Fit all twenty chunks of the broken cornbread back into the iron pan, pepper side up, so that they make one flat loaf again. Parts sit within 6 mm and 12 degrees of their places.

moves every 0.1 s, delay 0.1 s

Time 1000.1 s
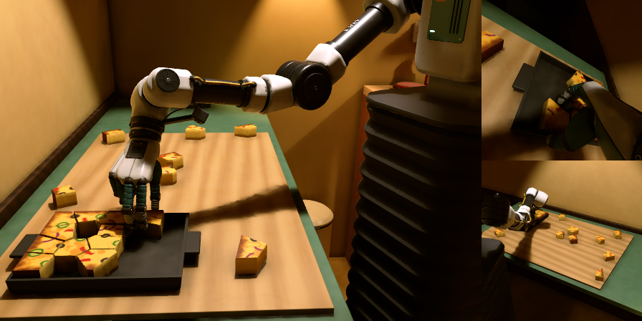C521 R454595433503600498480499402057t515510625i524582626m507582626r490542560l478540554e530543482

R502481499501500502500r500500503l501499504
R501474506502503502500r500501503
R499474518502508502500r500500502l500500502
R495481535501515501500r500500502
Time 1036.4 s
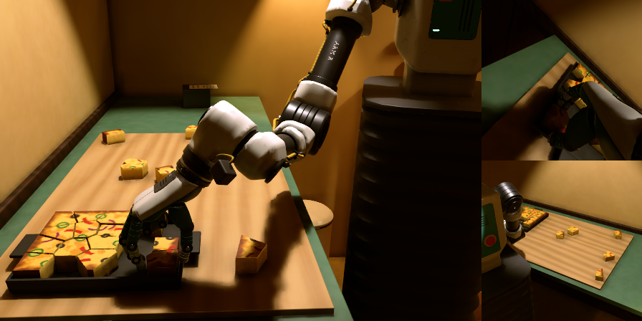C521 R467595398500600498402499480054t515510625i524579626m506579625r490543557l478542551e531564472

Rt500502500r500498507l501498506
R501496501r500500504
R501487501r500500504l500500503
R503477501501501500500r500500502l500500502
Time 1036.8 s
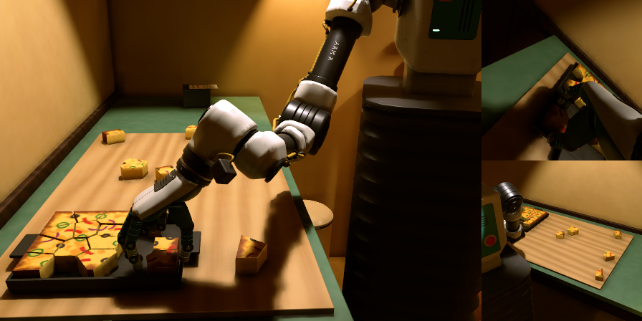C521 R467595398500600498402500480055t515512625i523581626m506581625r490541562l479540557e531564473

R513472503501504500500r500500502l500499502
R526475507501507500500l501499502
R543485513501513500500r500500502
R556494518501517500500r500499501
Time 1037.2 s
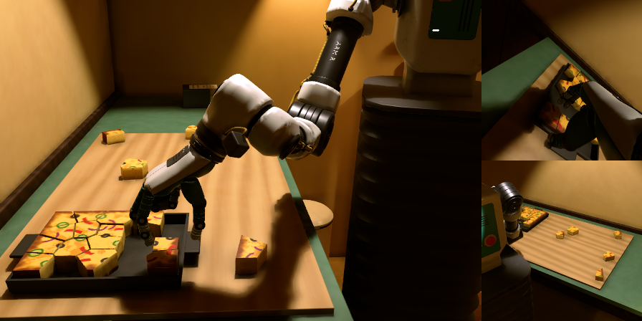C521 R474585400499600499401499488054t515512625i523581626m506581625r490541565l478539559e533564471

R562499520501519500500r500499501
R560499519501519499500
R548499515500515499500
R532499510500510500500
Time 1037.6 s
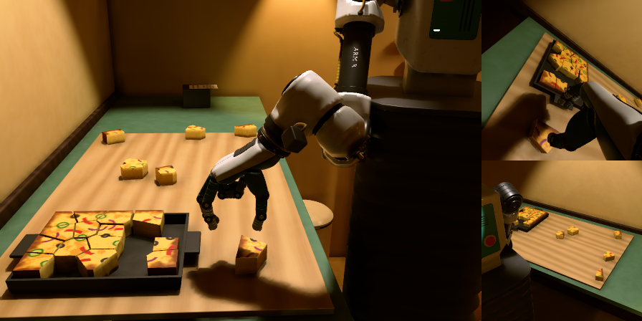C521 R498584408500600500401500515054t515512625i523581626m506581625r490540566l479539559e553569470

R516500505501505500500
R506500502
hold
hold
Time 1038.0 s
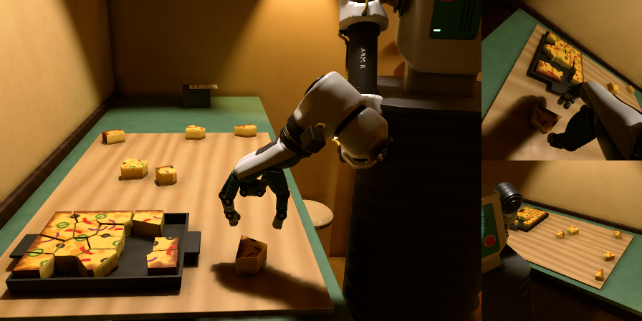C521 R504584410500600500402500521054t515512625i523581626m506581625r490540566l479539559e561570470

hold
hold
R498502499t500498500i500502500m500502500
R494508497500501500500
R495518498
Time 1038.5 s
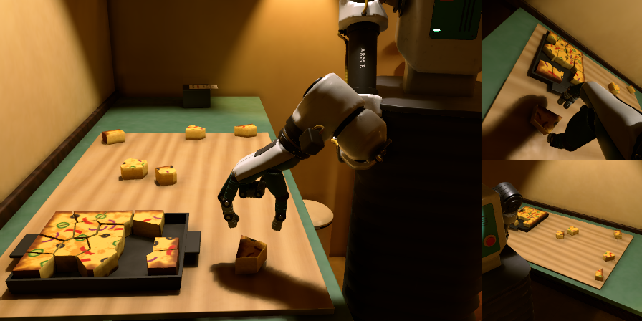C521 R503585409500600500402500521056t515511625i523582626m506582625r490540566l479539559e560570470

R499525499
R502523500
R502515501499500500500
R502507501
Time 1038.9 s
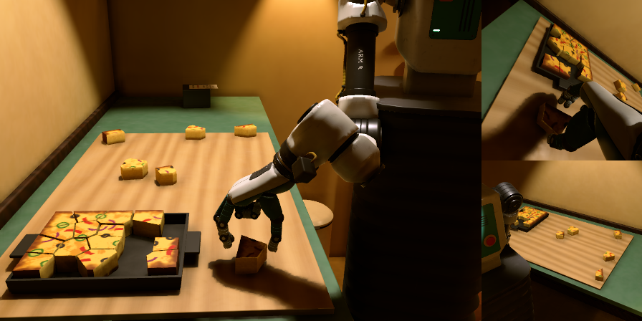C521 R502595409500600500402500522058t515510625i523583626m506583625r490540566l479539559e559571472

hold
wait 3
R500498500
R500498499
hold
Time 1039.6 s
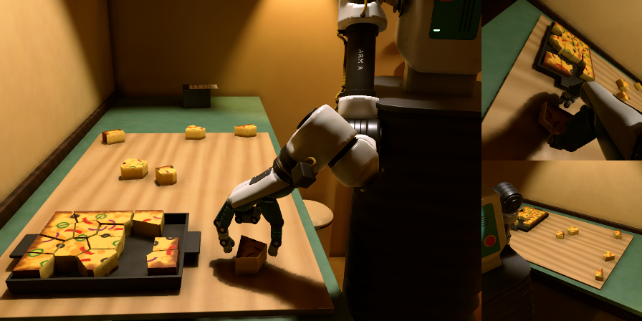C521 R502596409500600500402500522058t515510625i523583626m506583625r490540566l479539559e559571473

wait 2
Rt500504500i500496500m500495500
hold
Ri500496500m500495500
Rt500504500i500495500m500495500
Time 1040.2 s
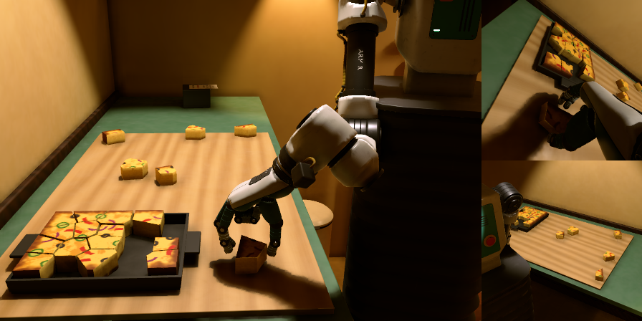C521 R502596409500600500402500522052t515513625i523580626m506580626r490540566l479539559e559571473

Rt500504500i500495500m500495500
Rt500504500i500494500m500495500
Rt500505500i500494500m500495500
Rt500505500i500494500m500498500
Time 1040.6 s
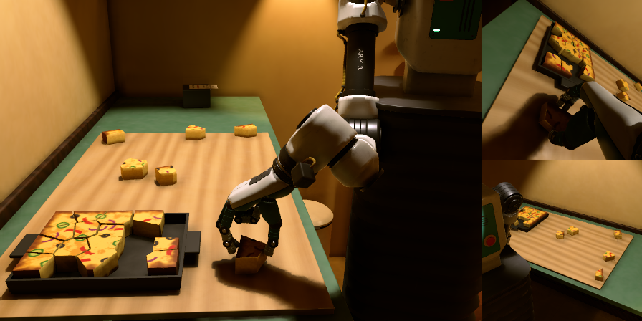C521 R502596409500600500402500522043t515517625i523575626m506574626r490540566l479539559e559571473

Rt500501500i500494500m500500499
Rt500504499i500498499m500497499
Rt500508499i500496499m500495499r500500498l500500499
Rt501512498m500495499r500500497l501500497
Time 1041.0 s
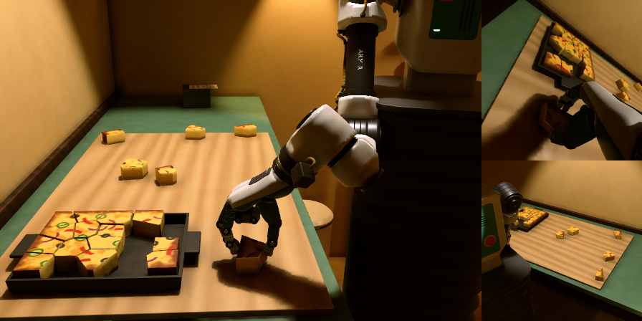C521 R502596409500600500402500522040t515517625i524571626m506573625r490540566l479539559e559571473

Rt501511498
Rt501511498i499495499m500495499r500500497
Rr500500497l501500497
hold
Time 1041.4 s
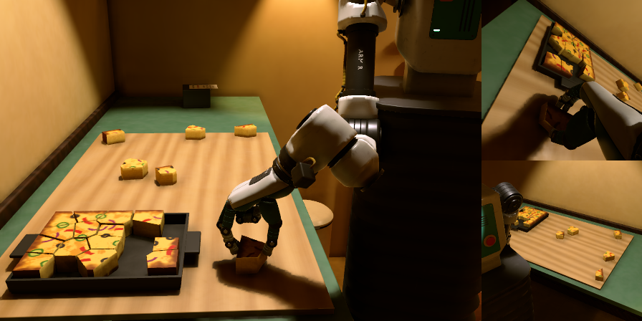C521 R502596409500600500402500522038t515519625i524571626m507573625r490540562l479539556e559571473

R501494501r500500497
R501485501r500501497l500500498
R500475500500498500500
R497470499500495500500
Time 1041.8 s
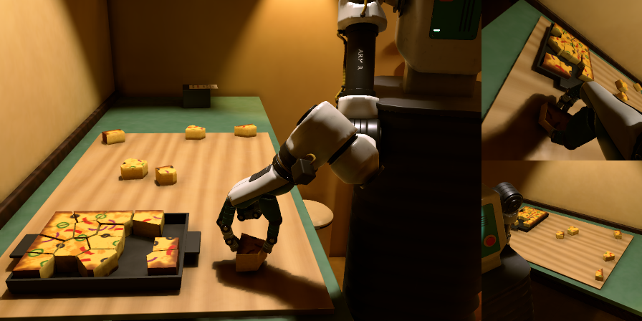C521 R502593409500600500402500522038t515519625i524571626m507573626r490540559l479539553e559570471

R490474497500489500500r500501498l500501499
R481485495500480500500
R474494494500473501500
R471498493500469501500m499494498r499501499l500501499
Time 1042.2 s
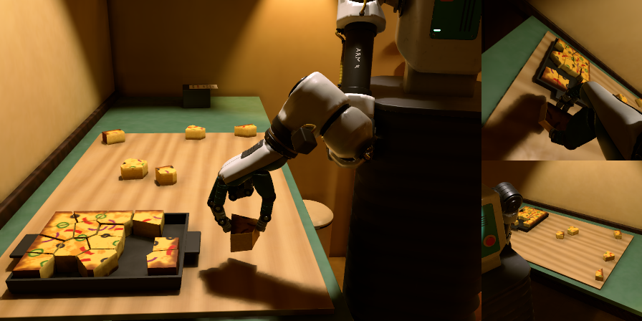C521 R496585407500600500400500500038t515519625i524571626m507573626r490541557l479540552e551570473

R471498492500468500500
R471498492500468500500
R472497492499469500500
R471497492499468500500
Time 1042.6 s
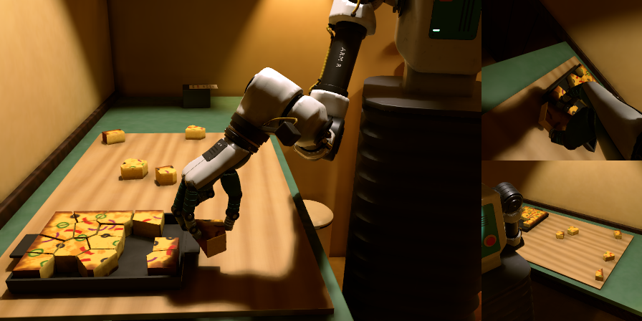C521 R483585403500600501411501455038t515519625i523571626m506572625r490542556l478541551e533568482

R471498492499468500500
R470498492499468500500
R471498492499469500500
R471498492499469500500
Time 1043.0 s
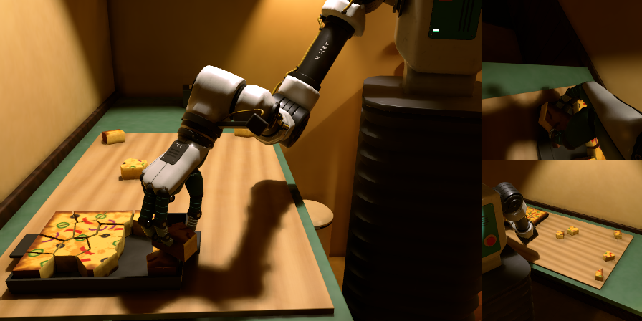C521 R470585399500600501441501419038t515519625i523571626m506572625r490542556l478541551e515560488

R471498492499469500500
R471497492499469500500
R475497494499473500500
R483498495499481500500
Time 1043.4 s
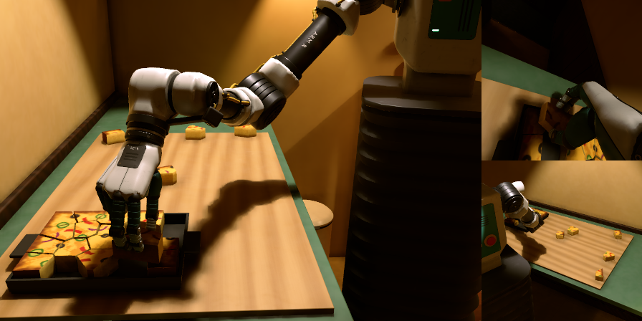C521 R457585396500600501483501401038t515519625i523571626m506572625r490542556l478541551e504549483

R491498498499489500500
hold
hold
hold
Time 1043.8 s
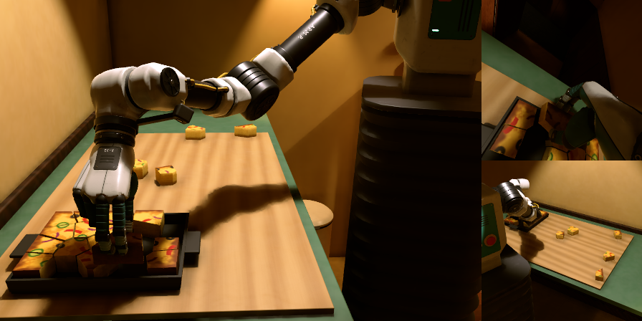C521 R453585395500600500497500400038t515519625i523571626m506572625r490542556l478541551e503546480

hold
R501498500
hold
R502501500500499501500t499510499r500501499l500501500
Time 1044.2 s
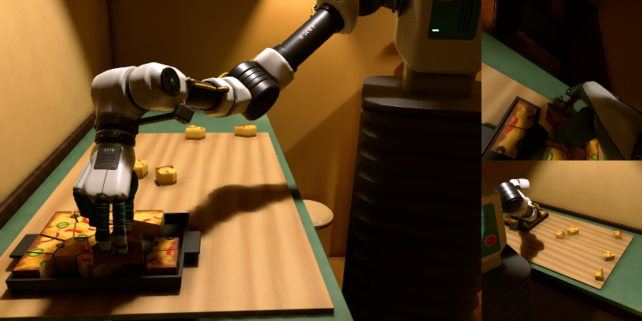C521 R453585395500600500497500400038t515519625i523571626m506572625r490542556l478541551e503546480

R502504501
R502505501
R501505501
R502506502
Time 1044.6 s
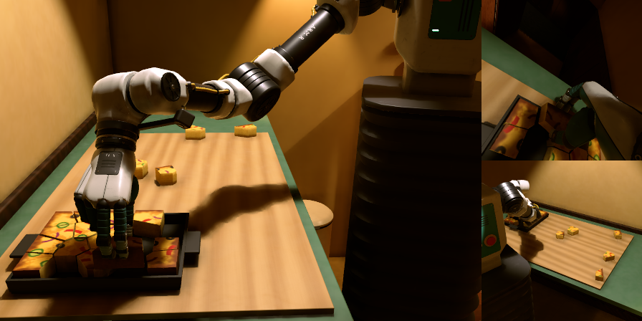C521 R453587395499600500498500400038t514518625i523570626m506572625r490543556l478542551e504547479

R502506503
R501506503
R501506502
R501506500t501510498
